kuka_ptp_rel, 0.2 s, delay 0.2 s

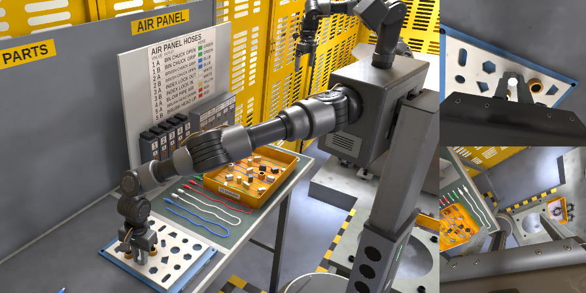R joints 129 36 -133 86 -75 32 132, 564 -386 366, 0 0 -100, 0 -100 0, 110. L joints 77 72 -120 52 -53 21 8, 361 756 41, 0 0 -100, 94 34 0, 19. Torso joints 853. Base. Camera -390 1188 936, 60 -62 -50, -71 -70 2

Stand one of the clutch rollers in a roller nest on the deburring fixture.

L: PTP_REL {A1 0.65, A2 0.28, A3 0.02, A4 0.41, A5 -0.60, A6 -0.33, A7 -0.18}
L: GRIP(33.6)
